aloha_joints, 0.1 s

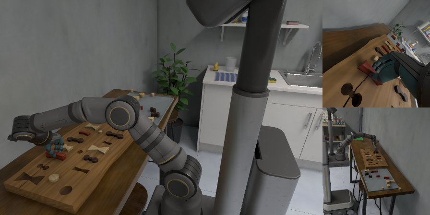R joints 4 37 19 73 -50 82 113, 567 -36 57, 6 -2 -100, 3 -100 3, 5, tips 12 30 104, 20 48 105, 5 48 105. Torso joints 590. Base. Camera -14 495 580, 25 -87 -43, -96 -28 1
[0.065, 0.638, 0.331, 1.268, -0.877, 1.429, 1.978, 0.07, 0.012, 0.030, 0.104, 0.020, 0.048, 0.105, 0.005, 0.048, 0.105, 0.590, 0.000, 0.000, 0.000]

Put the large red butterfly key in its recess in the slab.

[0.051, 0.695, 0.328, 1.187, -0.870, 1.494, 1.920, 0.00, 0.012, 0.043, 0.099, 0.019, 0.043, 0.103, 0.005, 0.040, 0.102, 0.590, 0.000, 0.000, 0.000]
